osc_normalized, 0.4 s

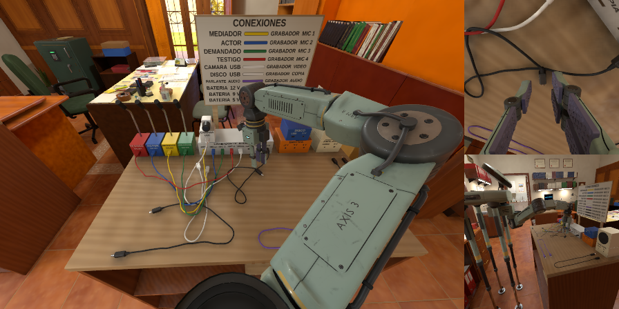R 707 -98 65, -14 -13 -98, 68 -73 0, 28. Base. Head 0 41. Camera 240 0 505, 75 0 -66, 0 -100 0

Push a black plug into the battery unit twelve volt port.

[0.002, 0.005, -0.160, 0.076, -0.073, 0.082, 0.53, 0.000, 0.000, 0.000, 0.000, 0.000]
